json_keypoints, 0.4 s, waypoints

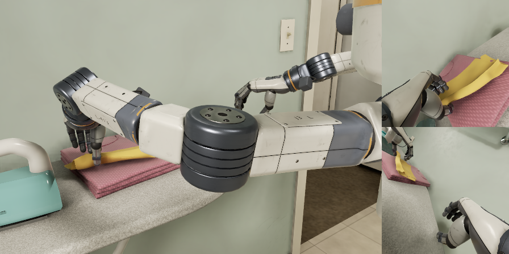R 464 90 956, 39 21 -90, 71 56 44, 39, tips 14 20 124, 21 73 125, 4 75 125, -13 75 122, -28 77 110. L 475 518 941, 22 1 -97, -96 20 -22, 35, tips 15 -22 124, 21 -72 126, 4 -72 126, -12 -72 121, -28 -74 110. Camera -158 628 1196, 83 -46 -32, -50 -86 -5
{"right": {"points": [416.7, 65.2, 1063.6, 443.0, 74.0, 943.2, 484.8, 106.9, 969.3], "thumb": [14.4, 19.9, 124.0], "index": [20.9, 73.5, 124.8], "middle": [3.8, 74.6, 125.2], "ring": [-13.0, 75.0, 121.6], "little": [-27.8, 76.6, 109.6]}, "left": {"points": [448.3, 517.4, 1057.8, 449.1, 523.5, 934.9, 501.3, 512.7, 946.9], "thumb": [14.9, -22.2, 124.4], "index": [20.9, -71.7, 125.5], "middle": [3.9, -71.9, 125.7], "ring": [-12.4, -72.4, 121.4], "little": [-27.5, -74.4, 109.6]}}

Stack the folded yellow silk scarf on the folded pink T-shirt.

{"right": {"points": [417.0, 65.5, 1063.5, 443.2, 74.2, 943.0, 485.1, 107.2, 969.1], "thumb": [14.5, 19.6, 124.0], "index": [20.9, 72.8, 124.7], "middle": [3.8, 74.2, 125.1], "ring": [-13.0, 74.6, 121.6], "little": [-27.7, 76.4, 109.6]}, "left": {"points": [449.4, 517.9, 1063.2, 444.9, 522.0, 939.2, 505.4, 507.7, 952.9], "thumb": [14.9, -17.7, 124.4], "index": [20.9, -76.0, 125.6], "middle": [3.8, -76.8, 125.7], "ring": [-12.4, -77.2, 121.5], "little": [-27.5, -79.1, 109.6]}}
